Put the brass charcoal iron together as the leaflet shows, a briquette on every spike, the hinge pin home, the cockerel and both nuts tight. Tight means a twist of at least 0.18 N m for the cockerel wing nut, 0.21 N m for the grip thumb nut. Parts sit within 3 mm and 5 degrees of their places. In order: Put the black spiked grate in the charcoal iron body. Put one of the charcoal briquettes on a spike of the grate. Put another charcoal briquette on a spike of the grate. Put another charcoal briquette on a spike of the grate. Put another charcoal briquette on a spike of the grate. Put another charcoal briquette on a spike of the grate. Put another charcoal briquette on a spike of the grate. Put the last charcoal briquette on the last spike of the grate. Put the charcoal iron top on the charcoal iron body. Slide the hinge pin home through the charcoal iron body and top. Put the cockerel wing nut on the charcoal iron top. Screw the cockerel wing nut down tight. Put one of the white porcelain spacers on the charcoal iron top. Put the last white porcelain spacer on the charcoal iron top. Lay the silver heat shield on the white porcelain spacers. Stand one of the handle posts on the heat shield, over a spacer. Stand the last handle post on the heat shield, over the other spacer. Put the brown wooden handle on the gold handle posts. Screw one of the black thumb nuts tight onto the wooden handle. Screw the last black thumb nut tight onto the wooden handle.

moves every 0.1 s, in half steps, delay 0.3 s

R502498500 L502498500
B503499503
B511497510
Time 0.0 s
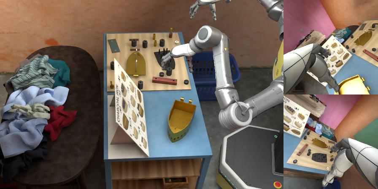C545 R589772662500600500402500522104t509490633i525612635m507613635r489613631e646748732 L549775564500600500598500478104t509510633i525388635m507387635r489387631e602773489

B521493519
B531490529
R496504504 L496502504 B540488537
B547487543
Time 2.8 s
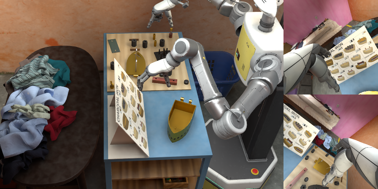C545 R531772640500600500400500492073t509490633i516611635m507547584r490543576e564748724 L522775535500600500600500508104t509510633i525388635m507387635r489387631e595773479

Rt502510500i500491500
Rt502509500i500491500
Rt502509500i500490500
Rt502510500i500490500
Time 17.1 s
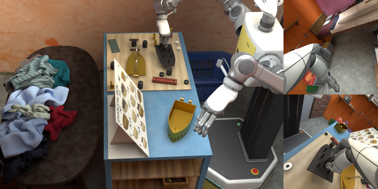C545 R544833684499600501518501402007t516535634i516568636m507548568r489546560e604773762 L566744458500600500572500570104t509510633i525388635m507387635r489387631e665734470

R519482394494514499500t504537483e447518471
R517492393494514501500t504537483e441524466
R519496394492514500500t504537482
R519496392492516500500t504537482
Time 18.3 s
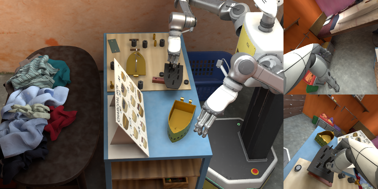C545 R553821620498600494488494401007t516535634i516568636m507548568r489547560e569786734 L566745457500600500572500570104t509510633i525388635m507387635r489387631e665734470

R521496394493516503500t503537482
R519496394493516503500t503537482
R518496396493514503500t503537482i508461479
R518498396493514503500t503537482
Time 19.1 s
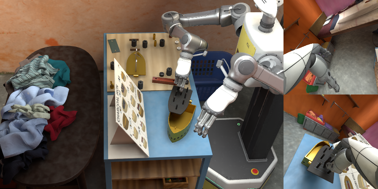C545 R560821575496599489467488406007t516535634i517568636m507548568r489547560e551800687 L566745457500600500572500570104t509510633i525388635m507387635r489387631e665734470

R504532489t503537483
R502518498t503537483
R502502500t503537483
Rt503537483
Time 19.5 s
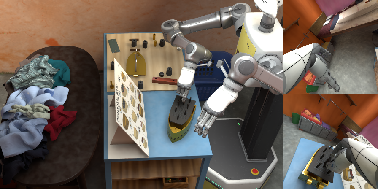C545 R562824562495599487462486409007t516535634i517568636m507548568r489547560e551804674 L566745457500600500572500570104t509510633i525388635m507387635r489387631e665734470

R504494503497500504500t503537483
R502494502t503537483
Rt503537483
Rt503537483
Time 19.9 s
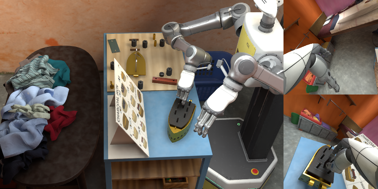C545 R562827562495599487461486409007t516535634i517568636m507548568r489547560e552807674 L566745457500600500572500570104t509510633i525388635m507387635r489387631e665734470

Rt503537483
R504494503t503537483
R503494505498500500500t503537483
R503494505t503537483
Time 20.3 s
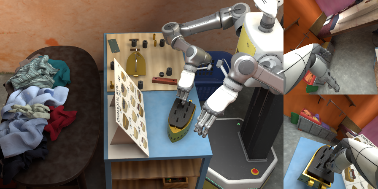C545 R562827562494599486462485409007t516535634i517568636m507548568r489547560e552807674 L566745457500600500572500570104t509510633i525388635m507387635r489387631e665734470

Rt503537483i508460479
Rt503537483
Rt503537483
Rt503537483
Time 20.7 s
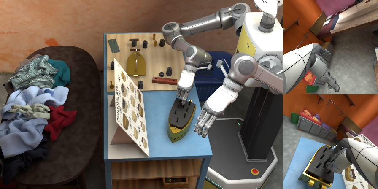C545 R562827562494599486462485409007t516535634i517568636m507548568r489547560e552807674 L566745457500600500572500570104t509510633i525388635m507387635r489387631e665734470

R501498506494498499500t503537483
R498502510489496496500t503537483
R498502510491496496500t503537483
R501502506494498499500t503537483
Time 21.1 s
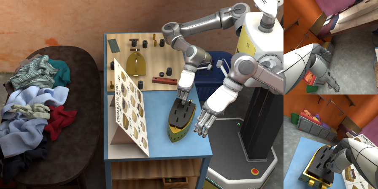C545 R562827562494599486462485409007t516535634i516568636m507548568r489547560e552807674 L566745457500600500572500570104t509510633i525388635m507387635r489387631e665734470

R504510503t503537483
R504518501498500500500t503537483
R502528502t502537483
R502536502t502537483
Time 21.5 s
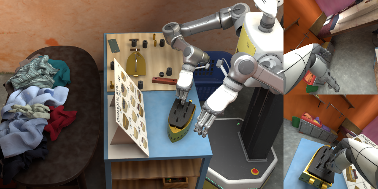C545 R562829563497598481463482409007t516535634i516568636m507548568r489547560e553810678 L566745458500600500572500570104t509510633i525388635m507387635r489387631e665734470

R501544504t502537483
R502548502500500500500t503529485i505475486
R502546502t503529485
R502484502t499494503i498509504m500499513r500497511
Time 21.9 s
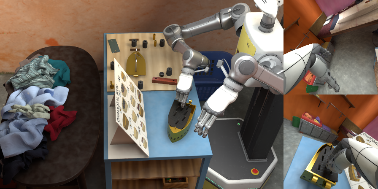C545 R562835563497598481463481409000t518545631i519554631m507548568r489547560e556815679 L567745457500600500572500570104t509510633i525388635m507387635r489387631e665734470

Rt499496503i499505503
Rt500498503i499504503
Rt500502501i500499501
Rt500504500i500496500
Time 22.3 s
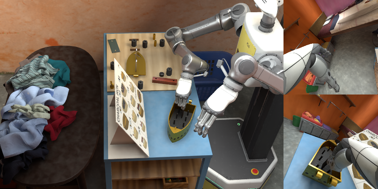C545 R562840563498598481463481409000t518545632i518556633m507547571r489545563e557819680 L566745458500600500572500570104t509510633i525388635m507387635r489387631e665734470

Rt499496500i499502500
Rt499491500i499507500
Rt498489500i499511500
Rt498489500i499511500
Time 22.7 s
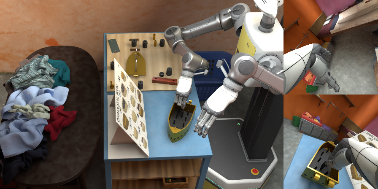C545 R562838563498598481463481409000t517544634i518559636m507547580r489544571e557818680 L566745457500600500572500570104t509510633i525388635m507387635r489387631e665734470

Rt498489500i499511500
Rt499492500i500508500
Ri500505500
hold
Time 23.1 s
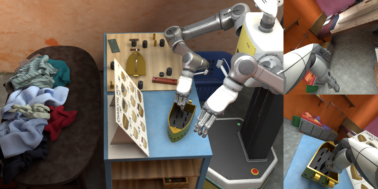C545 R562838563498598481463481409009t516532634i517569636m507548581r489544571e557818680 L566745457500600500572500570104t509510633i525388635m507387635r489387631e665734470

hold
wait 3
R502500500502500500500
R500504498508502500500
R501508494517504497500
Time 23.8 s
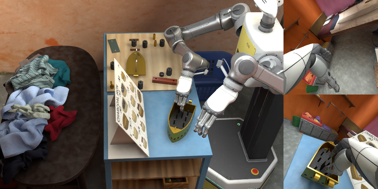C545 R562838563498598481463481409021t514525634i517577636m507547581r489544571e557818680 L566745457500600500572500570104t509510633i525388635m507387635r489387631e665734470

R502510492525504497500
R502510490525504497500
R501512494517502497500
R502514500
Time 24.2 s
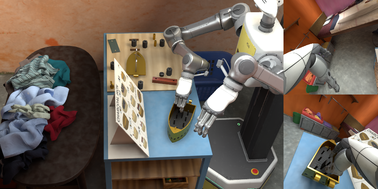C545 R562840562499599489461490408021t514525634i516577636m507547581r489544571e556815677 L566745457500600500572500570104t509510633i525388635m507387635r489387631e665734470

R501520504502500500500
R501522504
R502518500
R502510500
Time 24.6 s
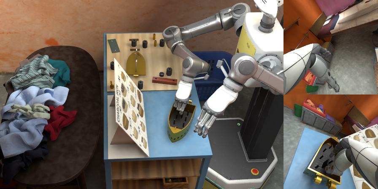C545 R562843561500600500460500408021t514525634i516577636m507547581r489544571e554811670 L566745457500600500572500570104t509510633i525388635m507387635r489387631e665734470

hold
hold
hold
Rt501504500i500497500
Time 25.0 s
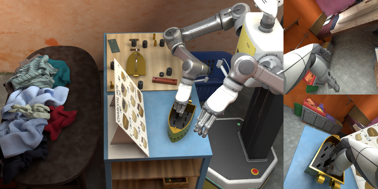C545 R562846561500600500460500408021t514525634i516577636m507547581r489544571e555813670 L566745457500600500572500570104t509510633i525388635m507387635r489387631e665734470

Rt501507500i500495500
Ri500495500
Rt501505500i500495500
Rt501504500i500495500
Rt500499500i500494500
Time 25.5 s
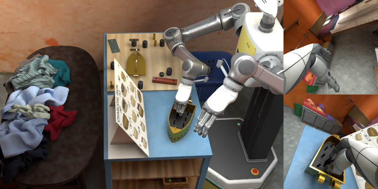C545 R562846561500600500460500408015t515530634i517574636m507547580r489544571e555813670 L566745457500600500572500570104t509510633i525388635m507387635r489387631e665734470

Ri500494500
Rt501507498i501495498m500500499
Rt502514497i502489496m500500497r500500497
Rt502520495i503484494m500500496
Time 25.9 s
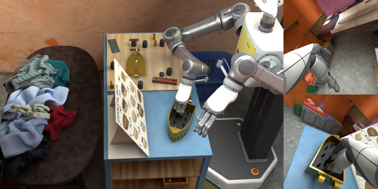C545 R562846561500600500460500408011t515531635i517569636m507547580r489544571e555813671 L566745457500600500572500570104t509510633i525388635m507387635r489387631e665734470

Rt501518494i502483494r500500497
Rt501518494m500500497r500500497
Rt501517495m500500497r500500497
Rt502517495m500500497r500500497
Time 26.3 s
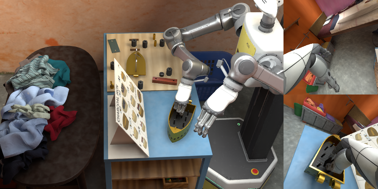C545 R562846561500600500460500408008t516533634i517567635m507548577r489544569e555814671 L566745457500600500572500570104t509510633i525388635m507387635r489387631e665734470

Rt502518495m500500497r500501497
Rt502518495m500500497r500501497
Rt502518495m500500497r500501497
R502498502t502518495m500500497
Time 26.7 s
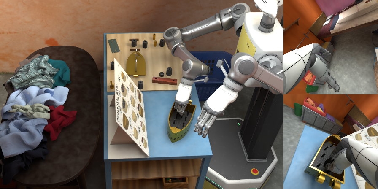C545 R562846561500600500460500408009t516533634i517567635m507548574r489544565e555814671 L566745457500600500572500570104t509510633i525388635m507387635r489387631e665734470

R501498504t501518495m500500497r500501498
R503498505t501518495m500501497
R503498505t501517495r500501499
Rt501517495
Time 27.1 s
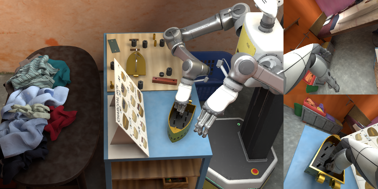C545 R562846561500600500460500408009t516533634i516567635m507548570r489545561e555814671 L566745457500600500572500570104t509510633i525388635m507387635r489387631e665734470

Rt501517495
Rt501517495i503483495
Rt501517495
Rt501511497i502489497
Rt500502499i500497499
Rt500499500i499500500
hold
Rt500499500i500500499
Rt500499500i500501499
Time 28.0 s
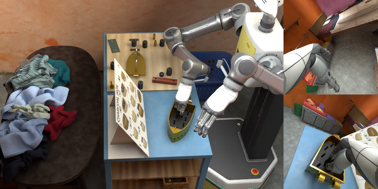C545 R562846562500600500460500408011t515532634i516569636m507549567r489546560e555814671 L566745457500600500572500570104t509510633i525388635m507387635r489387631e665734470

Rt499496500i500503500
Rt499494500i500507500m500499505r500498504
Ri500505500m500499506r500499506
Rt500498500i500502500m500500506r500499506
R502494502m499500506r500499506
R502482502m499499505r500499505
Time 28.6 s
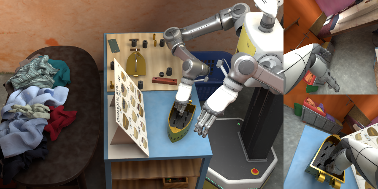C545 R562846562500600500460500408017t515528634i516573635m507548569r489546561e555814671 L566745457500600500572500570104t509510633i525388635m507387635r489387631e665734470

R502464502m500499504
R502440502m500500502
R501430504m500500502
R500442512500498500500
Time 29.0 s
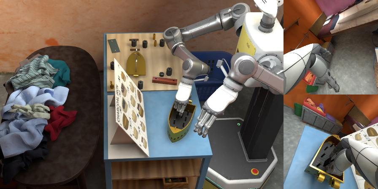C545 R562845562500600500460500408020t514526634i516576635m507547577r489544569e554813671 L566745457500600500572500570104t509510633i525388635m507387635r489387631e665734470

R499464524500494500500e490472520
R495484548500488500500e492478549
R490494569500482500500r500499501e499490577
R488498591500478500500e505490599
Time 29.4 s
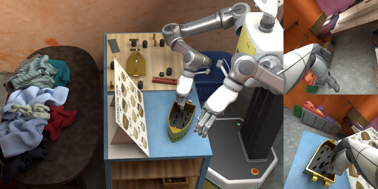C545 R562833563500600500461500408019t514526634i516576635m507547579r489544571e552806670 L566745457500600500572500570104t509510633i525388635m507387635r489387631e665734470

R488498604500474500500
R487500609500472500500
R485498609500472498500
R484500611502472498500
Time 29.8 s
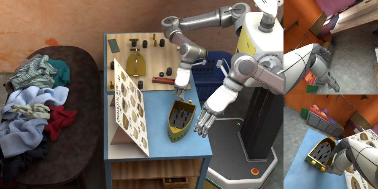C545 R560831576499600499472499404019t514526634i516576635m507547579r489543572e551803685 L566745457500600500572500570104t509510633i525388635m507387635r489387631e665734470

R484500611502472498500
R484500611500472498500
R484498611500472498500
R484498611500472498500
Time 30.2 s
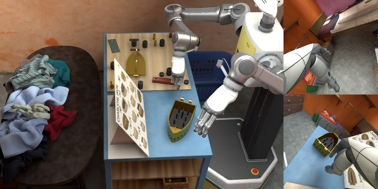C545 R557831598499600499491499400019t514526634i516576635m507547579r489543572e557797711 L566745457500600500572500570104t509510633i525388635m507387635r489387631e665734470

R485500609502472498500
R484500605502472498500
R485508597500474498500
R488530581500480498500
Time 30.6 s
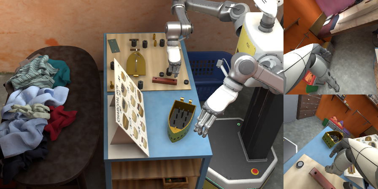C545 R554831621499600499512499401019t514526634i516576635m507547579r489543572e567789732 L566745457500600500572500570104t509510633i525388635m507387635r489387631e665734470

R492550560502486498500
R497554534502492500500
R499542516502496500500
R501522506
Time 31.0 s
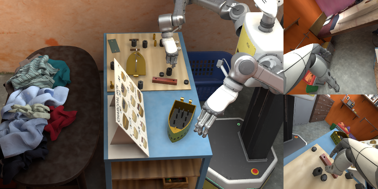C545 R551834641500600499529499404019t514526634i516576635m507547579r489543572e577785744 L566745457500600500572500570104t509510633i525388635m507387635r489387631e665734470

R502506502
hold
hold
R502510500t500499500i500501500
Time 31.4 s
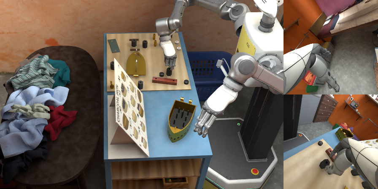C545 R550843645500600500533500406019t514526634i516576635m507547579r489543572e580788745 L566745457500600500572500570104t509510633i525388635m507387635r489387631e665734470

R500522500
R500528500
R500526500
R500516500
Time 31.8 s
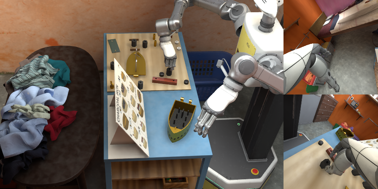C545 R550844645500600500533500406020t514525634i516577636m507547580r489543572e580789745 L566745457500600500572500570104t509510633i525388635m507387635r489387631e665734470

hold
hold
hold
Rt501504500i500496500
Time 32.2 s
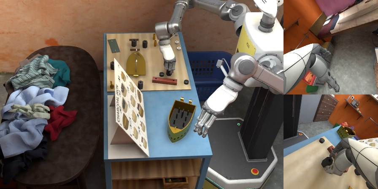C545 R550849645500600500533500406021t514525634i516577636m507547580r489543572e580792744 L566745457500600500572500570104t509510633i525388635m507387635r489387631e665734470

Rt501506500i500495500
Ri500495500
Rt501505500i500494500
Rt501504500i500494500
Rt500503499i500496499
Rt501511497i502489497m500500498r500501498
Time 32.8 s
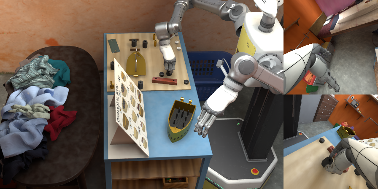C545 R550849645500600500533500406014t515530634i517573636m507547580r489543572e580792744 L566745457500600500572500570104t509510633i525388635m507387635r489387631e665734470

Rt502518494i503482494m500500496r500500497
Rt502520493i503481493r500500497
Rt502521494i503480493m500500497r500500497
Rt502520494m500500497r500500497
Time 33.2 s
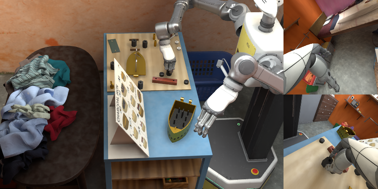C545 R550849645500600500533500406012t515531634i517571636m507547579r489543571e580792744 L566745457500600500572500570104t509510633i525388635m507387635r489387631e665734470

Rt502520494i502480494m500500497r500500497
R502496502t502520494m500500497r500501497
R502488502t502520494m500500497r500501497
R503474496t502520494m500500497r500501497
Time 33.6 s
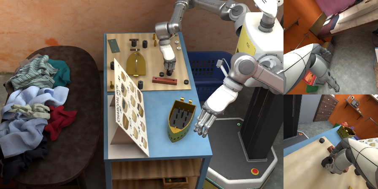C545 R550849645500600500533500406010t515532634i518570635m507547574r489543567e580792744 L566745457500600500572500570104t509510633i525388635m507387635r489387631e665734470

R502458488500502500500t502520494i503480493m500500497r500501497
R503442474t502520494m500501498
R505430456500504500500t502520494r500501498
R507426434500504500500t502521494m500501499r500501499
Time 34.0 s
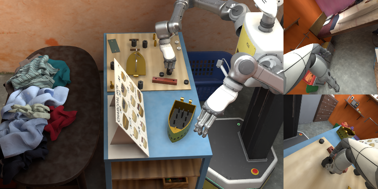C545 R550846645500600500533500406010t515532634i517570636m507547570r489545563e579791744 L566745457500600500572500570104t509510633i525388635m507387635r489387631e665734470

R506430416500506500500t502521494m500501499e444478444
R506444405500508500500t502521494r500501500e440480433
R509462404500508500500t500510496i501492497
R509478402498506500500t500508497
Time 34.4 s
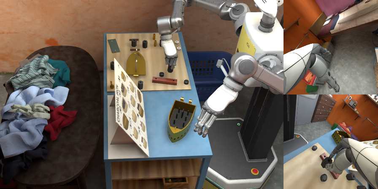C545 R550833636500600500530500405011t515532634i517570635m507548568r489546560e573786739 L566745458500600500572500570104t509510633i525388635m507387635r489387631e665734470

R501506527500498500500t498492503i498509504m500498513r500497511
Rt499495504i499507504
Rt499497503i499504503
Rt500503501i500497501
